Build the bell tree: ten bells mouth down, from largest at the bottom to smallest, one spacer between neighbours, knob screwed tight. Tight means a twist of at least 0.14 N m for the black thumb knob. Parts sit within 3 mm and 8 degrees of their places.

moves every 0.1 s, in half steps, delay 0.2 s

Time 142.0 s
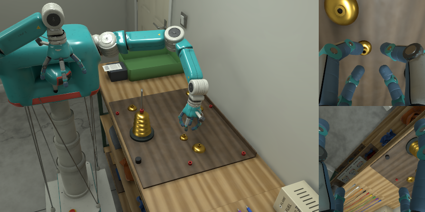C536 R417635476500600500594500533126t500427623i572500623m500572623r428500623e354613462 L543719503490599497459493409035t500524623i524500623m500476623r476500624e522639567

L534542483502500492500
L519534491
L509524498
L502510501
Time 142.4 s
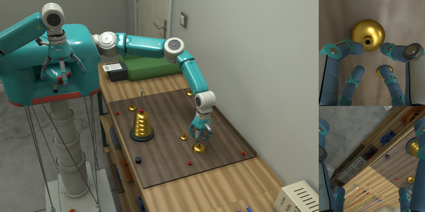C536 R417635476500600500594500533126t500427623i572500623m500572623r428500623e354613461 L554729497499600500459500409035t500524623i524500623m500476623r476500624e521647555

hold
hold
L499496502
L499500502
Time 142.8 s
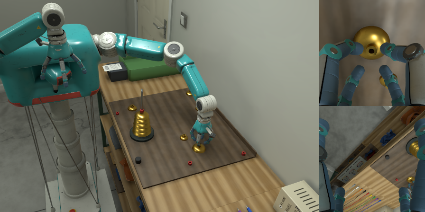C536 R417635476500600500594500533126t500427623i572500623m500572623r428500623e354613462 L555733496500600500459500409035t500524623i524500623m500476623r476500624e521650553

L501516502
L501530502
L499528502
L499516502
L499504502
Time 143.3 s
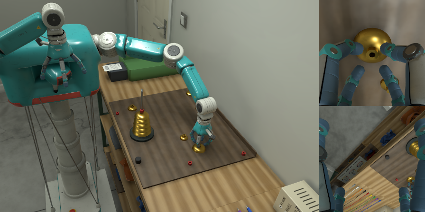C536 R417635476500600500594500533126t500427623i572500623m500572623r428500623e354613462 L556736496500600500459500409035t500524623i524500623m500476623r476500624e521652552

hold
hold
L498500501t500494499i495500500m500505500r506500499
hold
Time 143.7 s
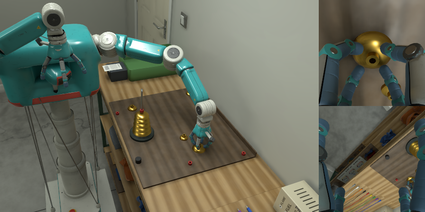C536 R417635476500600500594500533126t500427623i572500623m500572623r428500623e354613462 L556739496500600500459500409035t500524623i524500623m500476623r476500624e520654552

Lt500495500i495500500r506500500
L499498502t500496500i495500500m500505500r505500500
Lt500496500i495500500m500505500r505500500
L501500502t500495500i495500500m500505500r505500500
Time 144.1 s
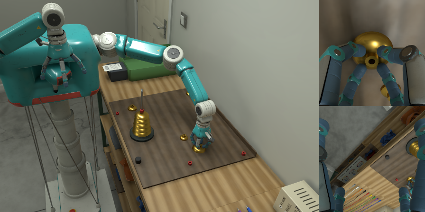C536 R417635476500600500594500533126t500427623i572500623m500572623r428500623e354613462 L555739496500600500459500409025t500518623i519500623m500480623r481500623e520654552

Lt500496500i495500500m500505500r505500500
L499502502i495500500m500505500r505500500
Lt500501500i494500500m500505500r506500500
Lt500497499i496500498m500504498r504500498
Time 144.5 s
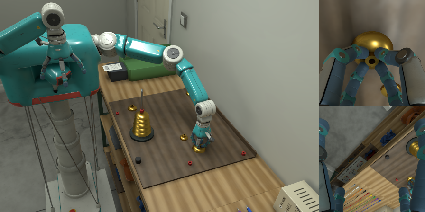C536 R417635476500600500594500533126t500427623i572500623m500572623r428500623e354613462 L555739496500600500459500409016t500514624i515500624m500485623r485500624e520654552

L500502500t500493497i492500495m500508495r509500495
L500498500t500490495i487500492m500513492r514500492
L499482502t500490495i487500493m500513493
L497462503
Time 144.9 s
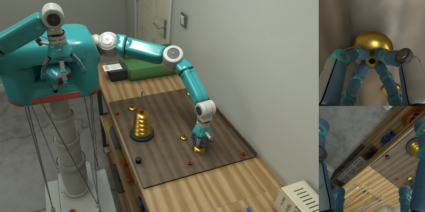C536 R417635476500600500594500533126t500427623i572500623m500572623r428500623e354613462 L556739496500600500459500409013t500513623i513500623m500486623r486500623e520654552

L487436502
L476420506
L456416515
L440416522
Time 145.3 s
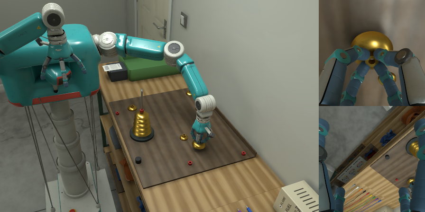C536 R417635476500600500594500533126t500427623i572500623m500572623r428500623e354613462 L554730497500600500459500409012t500513623i513500623m500487623r487500623e521650554

L434416527
L433414525500500500500
L435414523
L435414523
